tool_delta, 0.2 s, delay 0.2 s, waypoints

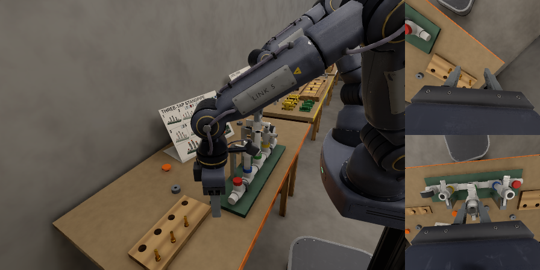R 197 347 811, 0 100 0, -55 0 -83, 25. L -1 388 397, 0 100 0, -4 0 -100, 55. Base. Camera 628, -4 45 89, 100 9 0

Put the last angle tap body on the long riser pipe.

R503501504500502500491 L500500500500500500500 B500499500
